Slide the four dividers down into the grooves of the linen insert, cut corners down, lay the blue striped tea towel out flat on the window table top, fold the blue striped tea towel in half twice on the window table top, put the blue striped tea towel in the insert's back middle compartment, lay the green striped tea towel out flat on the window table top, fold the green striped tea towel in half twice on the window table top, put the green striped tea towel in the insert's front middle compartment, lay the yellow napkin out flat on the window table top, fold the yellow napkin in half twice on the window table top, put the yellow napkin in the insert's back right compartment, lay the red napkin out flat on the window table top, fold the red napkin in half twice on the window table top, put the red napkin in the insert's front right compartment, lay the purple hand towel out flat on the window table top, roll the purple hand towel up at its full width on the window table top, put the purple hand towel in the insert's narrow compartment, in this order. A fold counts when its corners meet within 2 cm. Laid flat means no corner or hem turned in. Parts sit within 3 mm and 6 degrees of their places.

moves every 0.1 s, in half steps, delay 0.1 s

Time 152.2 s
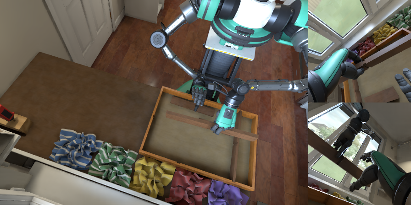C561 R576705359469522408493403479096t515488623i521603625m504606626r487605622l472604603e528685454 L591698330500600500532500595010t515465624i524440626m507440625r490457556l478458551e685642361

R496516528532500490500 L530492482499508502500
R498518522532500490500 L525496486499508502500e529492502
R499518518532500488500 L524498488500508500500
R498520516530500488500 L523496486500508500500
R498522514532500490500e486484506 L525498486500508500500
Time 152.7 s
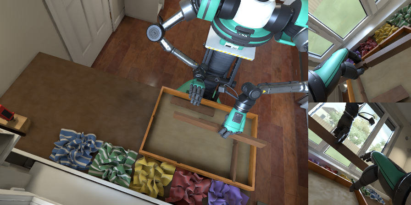C561 R575710366473551418484414452096t515488623i521606624m504606625r487607622l472604602e523680461 L598696325500600500539501592010t515465624i524440626m507440625r490457556l478458551e693641361

R499522512532500490500e487484502 L523498486500510500500
R499520512532500490500e487486502 L523498486500510500500
R499520512532500490500e489486503 L522498488500512500500
R497522512532500490500 L522498488499512502500
R499522512532500488500 L522498488499512502500
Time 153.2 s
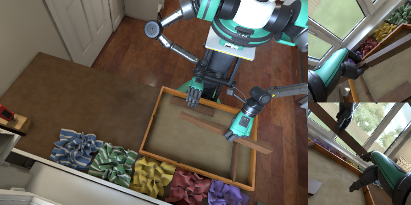C561 R575717370479574436477433430096t515488623i521606624m504606625r487607622l472604602e520677463 L604697321500600500547500588010t515465624i524440626m507440625r490457556l478458551e700641362

R500524515532500488500 L521500491500512500500
R501524513532502490500 L521500491500514500500
R503528511532502490500 L521500491500516500500
R506528508532500488500 L524502490502520501500
R507530506532500488500 L524504490500524500500
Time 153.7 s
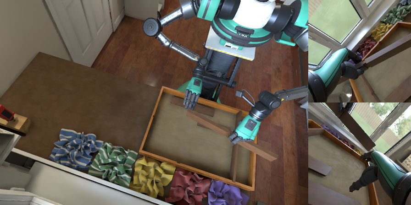C561 R576725374486591460471458414096t515488623i521606624m504606625r487607622l472604602e519675462 L610697319500600499558501582010t515465624i524440626m507440625r490457556l478458551e706641364

R509532507532502490500 L524504490500526500500
R510534509532502490500e505502476 L523506494500526500500
R510534507530502490500e505500476 L518504495499526502500
R509534507527502491500 L516504494500524500500
R509532507521500491500 L512502495502522501500
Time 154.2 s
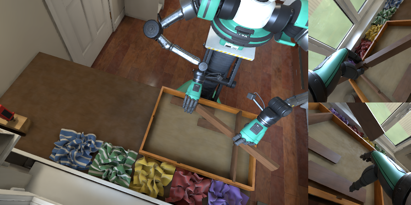C561 R578734377495599488467487406096t515488623i521606624m504606625r487607622l472604602e520675457 L615699317500600499575501567010t515465624i524440626m507440625r490457556l478458551e712642366

R505530505514500496500 L507502496502516501500
R503524505 L502498499500510500500
R501514502
hold
hold
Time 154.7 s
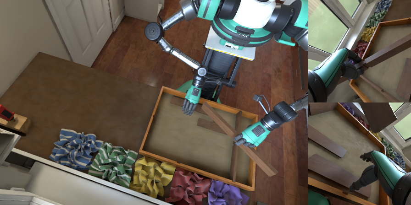C561 R580741379499600499467498406096t515488623i521606624m504606625r487607622l472604602e521677455 L617699316500600500582500557010t515465624i524440626m507440625r490457556l478458551e713643366

hold
R499502502
R499504502501500498500 Li497517493m498514494
R502508501
R502510501
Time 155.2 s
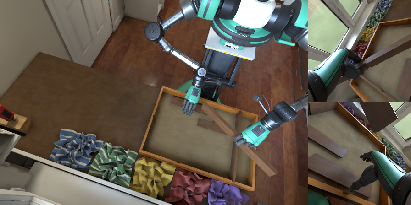C561 R580742379499600499467499406096t515488623i521606624m504606625r487607622l472604602e521677456 L617699316500600500582500557010t515465624i523440626m506440625r490457556l478458551e713643366

R502512501
R500510500
R500510500
R500512500
R500512500
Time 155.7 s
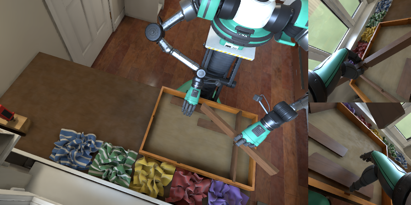C561 R580745379500600499467499406096t515488623i521606624m504606625r487607622l472604602e522678456 L617699316500600500582500557010t515465624i523440626m505440625r490457556l478458551e713643366

R500510500
R500510500
R500512500
R500512500 Lt503470486
R499510502
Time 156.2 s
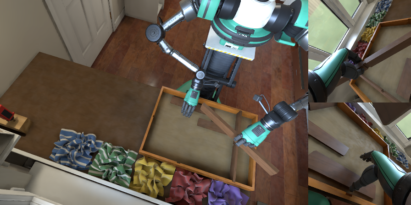C561 R580748379500600499467499406096t515488623i521606624m504606625r487607622l472604602e523679456 L617699316500600500582500557010t515465624i523440626m505440625r490457556l478458551e713643366

R499508502
R500508500
R502506501
hold
hold
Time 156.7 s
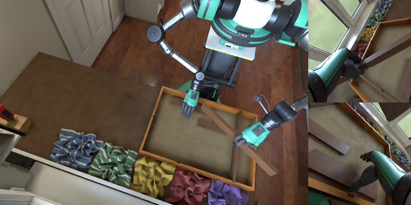C561 R580750379500600499467499406096t515488623i521606624m504606625r487607622l472604602e523680456 L617699316500600500582500557010t514465624i523440626m505440625r490457556l478458551e713643366

hold
R500500500
R500502500
R500504500
R499506502
R501506502
R501506502 Lt503471487
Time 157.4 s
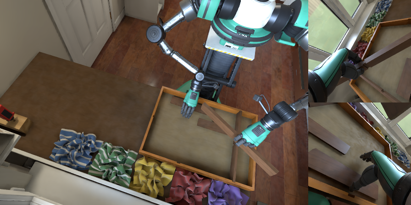C561 R580751379500600499467499406096t515488623i521606624m504606625r487607622l472604602e524680456 L617699316500600500582500557010t514465624i523440626m505440625r490457556l478458551e713643366

R500504500
R500506500
R500506500
R501506502
R501506502
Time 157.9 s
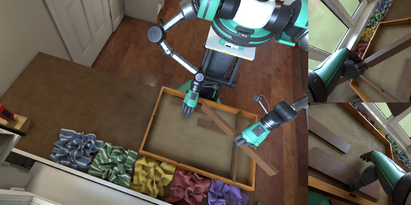C561 R580753379500600499467499406096t515487623i521606624m504606625r487607622l472604602e524681456 L617699316500600500582500557010t514465624i523440626m505440625r490457556l478458551e713643366

R499508502
R500506500
R500506500t501501501
R500506500
R500500500t501503501
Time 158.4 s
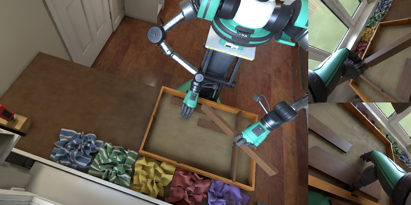C561 R580754379500600499467499406096t515486622i521606624m504606625r487607622l472604602e524681456 L617699316500600500582500557010t514465624i523440626m505440625r490457556l478458551e713643366

hold
Rt500503501
hold
Rt500502501
Rt501502501 Lt502471487
Rt500505502i500498501m500498500r500498500l500499501
